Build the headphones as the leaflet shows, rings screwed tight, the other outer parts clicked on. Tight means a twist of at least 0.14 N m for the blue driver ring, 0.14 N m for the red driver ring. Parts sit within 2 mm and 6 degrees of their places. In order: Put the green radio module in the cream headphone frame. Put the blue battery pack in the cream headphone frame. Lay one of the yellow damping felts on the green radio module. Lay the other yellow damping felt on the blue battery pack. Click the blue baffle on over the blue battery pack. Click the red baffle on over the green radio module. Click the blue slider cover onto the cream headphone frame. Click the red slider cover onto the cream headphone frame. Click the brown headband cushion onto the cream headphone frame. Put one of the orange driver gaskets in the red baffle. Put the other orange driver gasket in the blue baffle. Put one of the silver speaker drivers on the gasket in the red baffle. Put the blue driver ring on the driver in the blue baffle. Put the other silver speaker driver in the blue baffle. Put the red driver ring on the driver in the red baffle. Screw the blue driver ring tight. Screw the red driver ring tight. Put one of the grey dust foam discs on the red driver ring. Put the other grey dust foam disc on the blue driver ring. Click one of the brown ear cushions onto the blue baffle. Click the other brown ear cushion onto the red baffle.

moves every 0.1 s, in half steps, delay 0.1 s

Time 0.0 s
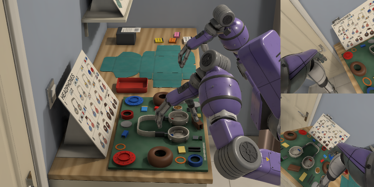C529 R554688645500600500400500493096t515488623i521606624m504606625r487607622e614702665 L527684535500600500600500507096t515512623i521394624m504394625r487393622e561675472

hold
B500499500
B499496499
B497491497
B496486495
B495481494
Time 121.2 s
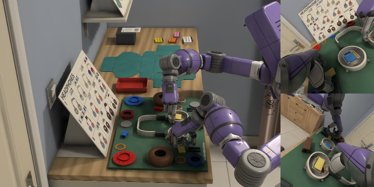C529 R530740630500600500493500400006t516543622i515584626m506545564r490542557e582712699 L535742577500600500600500502020t516477607i517429608m506457574r490460566e583713508

R505502496i501495500
Rt500501500i501495500
Rt500501500i501495500
Rt500502500
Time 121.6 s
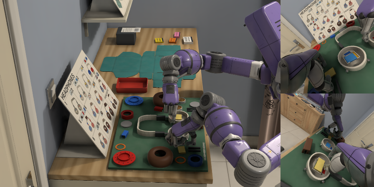C529 R530740629500600500493500400004t516544622i515582626m506545564r490542557e582712700 L534742577500600500600500502020t516477607i517429608m506457574r490460566e583713508

hold
Ri501495500
Rt499501500i501494500
hold
hold
Rt500501500
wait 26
R502494493
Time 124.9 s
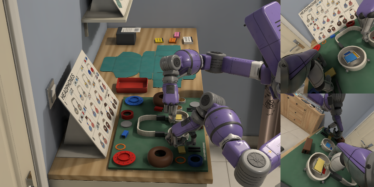C529 R530740629500600500493500400001t516547622i515581626m506545564r490542557e582712700 L534742577500600500600500502020t516477607i517429608m506457574r490460566e583713508

R500486487
R500472487t500502500i501493499
R499462492t500503500i500494499
R499458496t500498500i500496499
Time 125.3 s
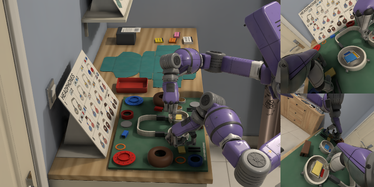C529 R530736627500600500493500400000t516548622i516575625m506545564r490542557e581711698 L535742577500600500600500502020t516477607i517429608m506457574r490460566e583713508

R497454499i500497500
R492462509500504500500t499489502m500499510r500498509
R485470520500510500500i499497501
R480484528500516500500
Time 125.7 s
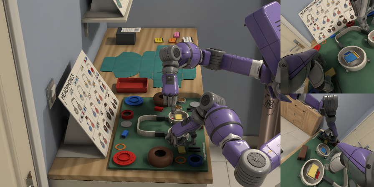C529 R529728628500600500491500400000t515543623i516571625m506544569r490541562e580706696 L535742577500600500600500502020t516477607i517429608m506457574r490460566e583713508

R475492532500518500500i500496500r500500502
R472498535500520500500i500494500
R470498535500520500500i500494500
R470500535500520500500i500495500
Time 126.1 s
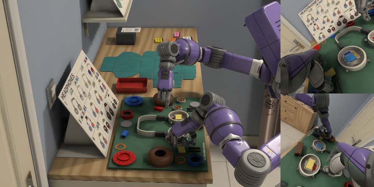C529 R524726635500600499478500402002t515538624i515566626m506544574r490540566e581705698 L535742577500600500600500502020t516477607i517429608m506457574r490460566e583713508

R470500537503520501500i500494500e508490510
R471502539503522501500i501494500
R470500542500522500500i501494500
R468500544500522500500t500501499i500497499
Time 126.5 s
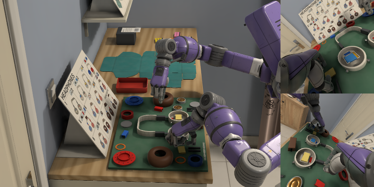C529 R518726643500600500464500407000t515538624i516559626m506544574r490540566e583704700 L535742577500600500600500502020t516477607i517429608m506457574r490460566e583713508

R468498542500522500500t501506498i501494498m500500499r500500498
R468498538500522500500t500501500i500498500m500499500r499500500
R467500539501524502500t501504499i501495499m500500499r500500499
R466502537501522502500t501504499i501495499m500500497r500500497
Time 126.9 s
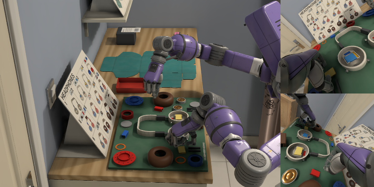C529 R511726651501600500450500414000t515541624i516555625m506543574r490540565e584703701 L535742577500600500600500502020t516477607i517429608m506457574r490460566e583713508

R463504535500522500500t500498501i500501501m500500501r500500501
R463506534500520500500
R465506533501518502500
R467506532501518502500
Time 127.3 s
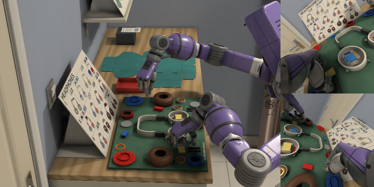C529 R504727659500600500437500422000t515539624i516556626m506543574r490540566e583703700 L535742577500600500600500502020t516477607i517429608m506457574r490460566e583713508

R468506530500518500500
R467508528500518500500
R469508527500516500500
R471506527503514501500
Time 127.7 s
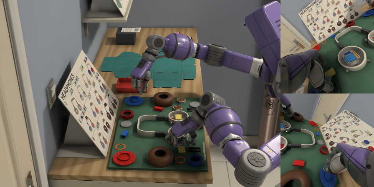C529 R497729665500600499428500431000t515539625i516556626m506543575r490540566e581702697 L535742577500600500600500502020t516477607i517429608m506457574r490460566e583713508

R474504523503514501500
R477504520501512502500
R479504520500510500500
R482502516500510500500
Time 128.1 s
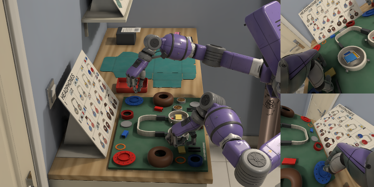C529 R492730670500600500422500438000t515539625i516556626m506543575r490540566e579701694 L535742577500600500600500502020t516477607i517429608m506457574r490460566e583713508

R487502513500508500500
R494502508
hold
hold
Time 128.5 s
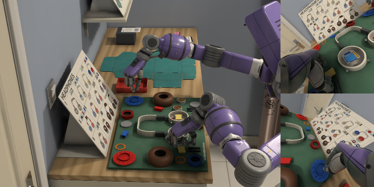C529 R490730672500600500419500441000t515539625i516556626m506543575r490540566e578700692 L535742577500600500600500502020t516477607i517429608m506457574r490460566e583713508

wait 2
Rt500494501i499507501m500500504
Rt499479503i501518503m499504521
Rt500469502i502533501m498525542
Rt501460499i506539498m499548544
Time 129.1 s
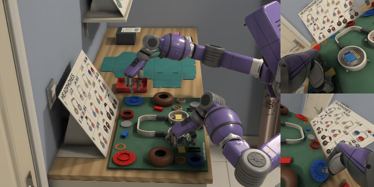C529 R490730672500600500419500441014t514527627i516568628m506544588r490540566e578701692 L535742577500600500600500502020t516477607i517429608m506457574r490460566e583713508

Ri505527497m501557528
Rt501481497i506519496m502540510
Rt500490497i503508498m501519501
Rm501507500
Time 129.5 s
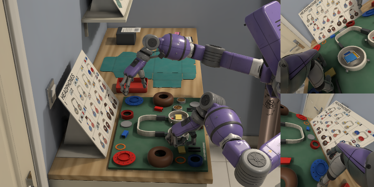C529 R490730672500600500419500441095t516492624i523603625m506602626r490540566e578701692 L535742577500600500600500502020t516477607i517429608m506457574r490460566e583713508

hold
hold
L501506502
L501510502
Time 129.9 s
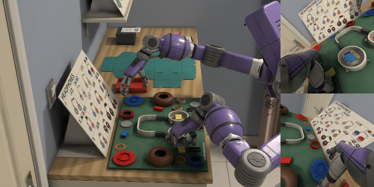C529 R490730672500600500419500441096t516488623i524605624m507606626r490540566e578701692 L535742577500600500600500502020t516477607i517429608m506457574r490460566e583713508

L501514502
L502512499
L502512499
L502510499
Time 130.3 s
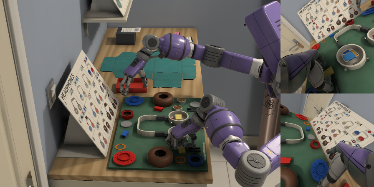C529 R490730672500600500419500441096t516488623i524605624m507606626r490540566e578701692 L535744577500600500600500502020t516477607i517429608m506457574r490460566e583714508

L500510500
L499512498
L499510498
L500500500
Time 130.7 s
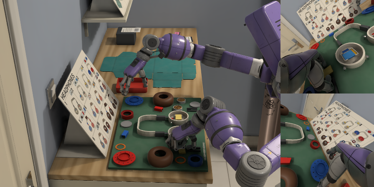C529 R490730672500600500419500441096t516488623i524605624m507606626r490540566e578701692 L535746577500600500600500502020t517477606i517429608m506457574r490460566e583715508

hold
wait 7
L499502498
Lt501500500
hold
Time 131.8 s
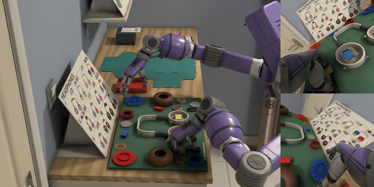C529 R490730672500600500419500441096t516488623i524605624m507606626r490540566e578701692 L535746577500600500600500502020t517478607i517429608m506457574r490460566e583715508

L500504500
hold
L500502500
Lt499500500
hold
hold
hold
hold
hold
hold
hold
hold
hold
hold
hold
Lt500500501
hold
Lt499500501
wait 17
Lt500501501
hold
hold
Lt499501500
hold
hold
hold
hold
hold
hold
hold
hold
hold
hold
hold
Lt500500501
hold
hold
hold
Lt499500501
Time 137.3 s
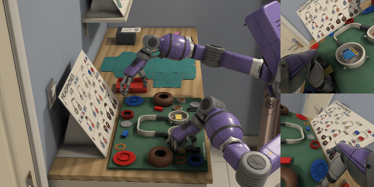C529 R490730672500600500419500441096t516488623i524605624m507606626r490540566e578701692 L535746577500600500600500502019t517477607i517429608m506457574r490460566e583715508

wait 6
Lt500501500
hold
hold
hold
hold
Lt499501500
hold
hold
hold
hold
hold
Lt500500501
hold
hold
hold
L500500500500498500500
L498502501499496498500
L498500501499496496500
L498500501501496496500
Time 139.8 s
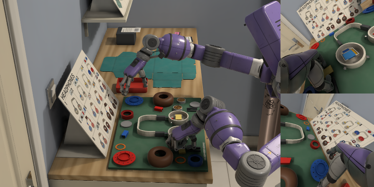C529 R490730672500600500419500441096t516488623i524605624m507606626r490540566e578701692 L535746577501600500600499503020t517477607i517429608m506457574r490460566e583715508

L499498503501496497500
L500498500501496497500
L500500500
hold
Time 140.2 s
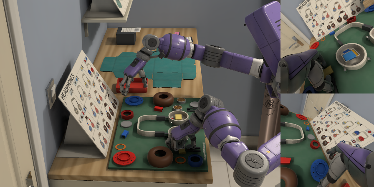C529 R490730672500600500419500441096t516488623i524605624m507606626r490540566e578701692 L535746578504600500600496506020t517478607i517429608m506457574r490460566e582715509

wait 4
L500502500
hold
L500504500
L500504500
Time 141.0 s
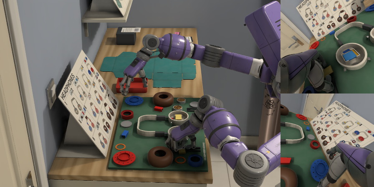C529 R490730672500600500419500441096t516488623i524605624m507606626r490540566e578701692 L535746578504600500600496506020t517478607i517429608m506457574r490460566e582715509

L500504500
hold
L500504500
hold
Lt500500499
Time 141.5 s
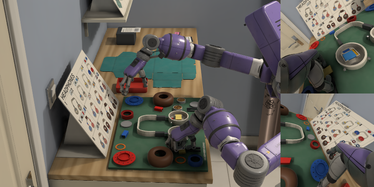C529 R490730672500600500419500441096t516488623i524605624m507606626r490540566e578701692 L535747578504600500600496506020t517478607i517429608m506457574r490460566e582715509

hold
hold
hold
Lt500499501
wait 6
Lt500498501i500502500
Lt500495500i500505500
hold
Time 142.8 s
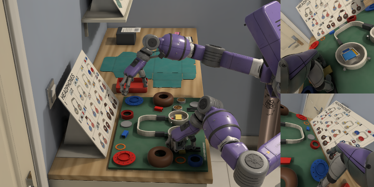C529 R490730672500600500419500441096t516488623i524605624m507606626r490540566e578701692 L535747578504600500600496506019t517477607i517430608m506457574r490460566e582715509

Li501505500
Li501505500
Lt500498500i501505500
Lt500501500i500501499
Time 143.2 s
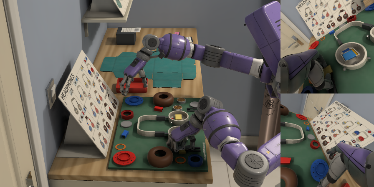C529 R490730672500600500419500441096t516488623i524605624m507606626r490540566e578701692 L535747578504600500600496506012t517473607i518435608m506457574r490460566e582715509

Lt500500499i500502498m500500497r500500498
Li500501498r500500497
L500502500t500497499i500503499m500500497
Lm500500497r500500497
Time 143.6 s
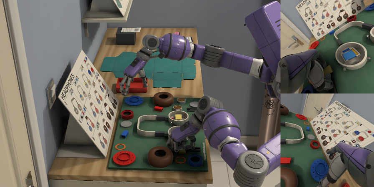C529 R490730672500600500419500441096t516488623i524605624m507606626r490540566e578701692 L535747578504600500600496506012t518474606i518436607m506457572r490460564e582715509

L500502500r500499498
Lt500499500m500500498r500499498
hold
Li501504499
Lt500498499i501505498m500500499r500500499
Lm500499498r500500498
Lt500497499r500499498
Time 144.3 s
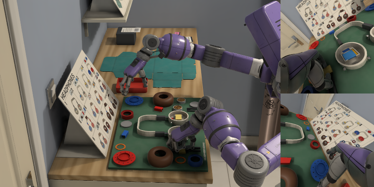C529 R490730672500600500419500441096t516488623i524605624m507606626r490540566e578701692 L535747578504600500600496506011t518472606i518435608m506456568r490459560e582715509

L500498500m500499498r500499498
L500494500m500500498
L500488500t500498499
L500484500t499499499i500504499
L500486500m500500501r500501501
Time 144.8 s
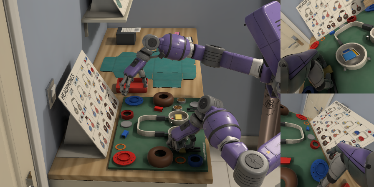C529 R490730672500600500419500441096t516488623i524605624m507606626r490540566e578701692 L535746578504600500600496506012t518472607i518435608m506456565r490458558e582715509

L500492500m500500502
Lr500501502
hold
hold
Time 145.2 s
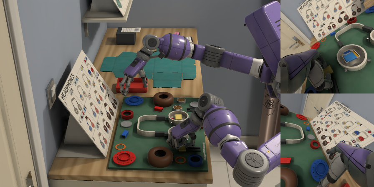C529 R490730672500600500419500441096t516488623i524605624m507606626r490540566e578701692 L535744578504600500600496506012t517472607i517436608m506456567r490459560e582714509

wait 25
L500488500
L499476503
L499466509
L500464519500502500500
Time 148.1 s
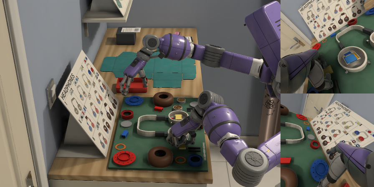C529 R490730672500600500419500441096t516488623i524605624m507606626r490540566e578701692 L535741578504600500600496507012t517472607i517436608m506456567r490459560e581713510

L501474534500506500500
L499488547500508500500
L496498556500508500500
L494500559500508500500
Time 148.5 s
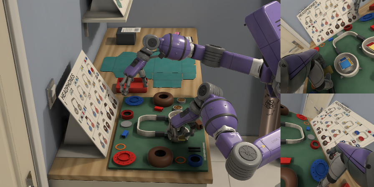C529 R490730672500600500419500441096t516488623i524605624m507606626r490540566e578701692 L535736586504600500600496502012t517472607i517436608m506456567r490459560e577711515

L496500556500508500500e474492542
L496500556500510500500
L495508548500508500500
L496520537500506500500
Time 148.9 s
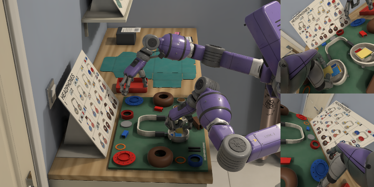C529 R490730672500600500419500441096t516488623i524605624m507606626r490540566e578701692 L534737597504600500600496496012t517472607i517436608m506456567r490459560e572710524

L496526520
L498526507
L500516500
hold
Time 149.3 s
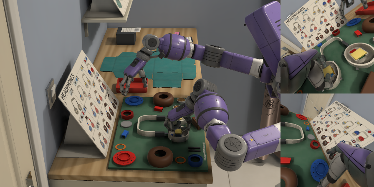C529 R490730672500600500419500441096t516488623i524605624m507606626r490540566e578701692 L533742601504600500600496494012t517472607i517436608m506456567r490459560e570712528

hold
hold
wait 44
L499504498
L499506498500498500500
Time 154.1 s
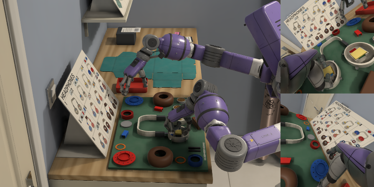C529 R490730672500600500419500441096t516488623i524605624m507606626r490540566e578701692 L533742601504600500600496494012t517472607i517436608m506456567r490459560e570713528

hold
hold
hold
Lt501498498m500500501
hold
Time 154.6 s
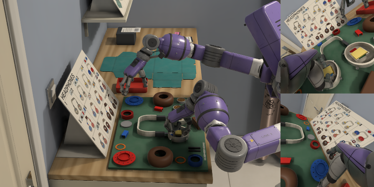C529 R490730672500600500419500441096t516488623i524605624m507606626r490540566e578701692 L533742601504600500600496495012t517473607i517436608m506456567r490459560e570713528

Lt501497498i501504498m500500499r500499499
Li501505498m500500498r500499498
Lt499497499
Lm500500498
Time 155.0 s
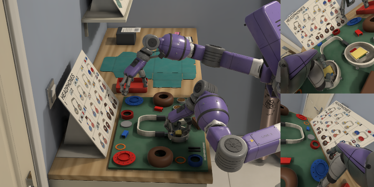C529 R490730672500600500419500441096t516488623i524605624m507606626r490540566e578701692 L533742601504600500600496495012t519472607i518436608m506456566r490458559e570713528

Lt499497498r500500499
hold
hold
hold
hold
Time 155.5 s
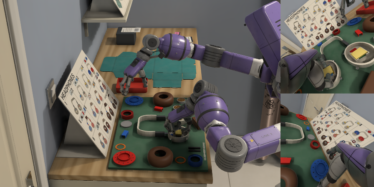C529 R490730672500600500419500441096t516488623i524605624m507606626r490540566e578701692 L533742601504600500600496495012t518472607i518436608m506456565r490458558e570713528

hold
hold
hold
hold
hold
hold
hold
hold
hold
hold
hold
hold
hold
hold
hold
hold
L500504500500498500500
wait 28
L500504500
Lt499497497
L501506502
hold
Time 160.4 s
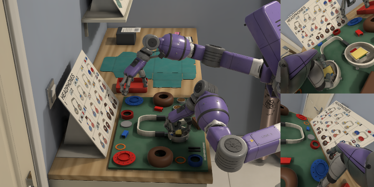C529 R490730672500600500419500441096t516488623i524605624m507606626r490540566e578701692 L533742601503600500600497496012t518472607i518436608m506456565r490458558e570713528

hold
L500504500
hold
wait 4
L500500500500500500500
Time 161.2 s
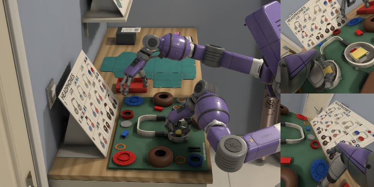C529 R490730672500600500419500441096t516488623i524605624m507606626r490540566e578701692 L533742601503600500600497496012t518472606i517435608m506456565r490458558e570713528

hold
hold
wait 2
Lt499499499i500503499
Lt500499500i500501500
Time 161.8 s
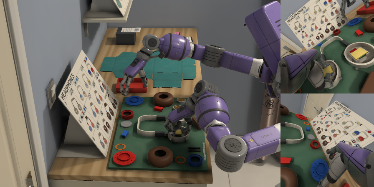C529 R490730672500600500419500441096t516488623i524605624m507606626r490540566e578701692 L533742601503600500600497496012t518472606i518435609m506456565r490458558e570713528

Lt500501500i500499500
Lt500502500i500498500
Lt500503500i500497500
Lt500503500i500496500
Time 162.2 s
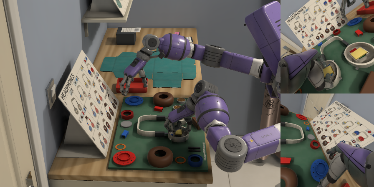C529 R490730672500600500419500441096t516488623i524605624m507606626r490540566e578701692 L533742601503600500600497496013t518473606i517434608m506456565r490458558e570713528

Lt499504500i499493500m500501503r500501503
Li499493499m500500506r500501505
Lm500501507r500501506
Li500499499m500500506r500501505
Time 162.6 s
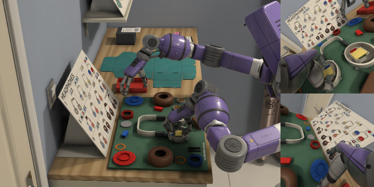C529 R490730672500600500419500441096t516488623i524605624m507606626r490540566e578701692 L533742601503600500600497496021t517477606i517427608m506456569r490459561e570713528

hold
Li500501500m500500502r500500502
Li500501500r500500501
Lm500500501
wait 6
L500498500
L500486500499500498500
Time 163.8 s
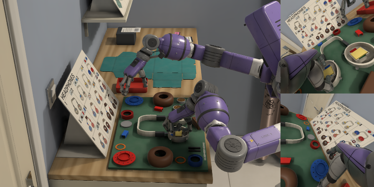C529 R490730672500600500419500441096t516488623i524605624m507606626r490540566e578701692 L533742601503600500600497496021t517478606i517428607m506457574r490460566e570713528

L500470500499502498500
L495456491500504500500
L489448479501506502500
L484452463501508504500
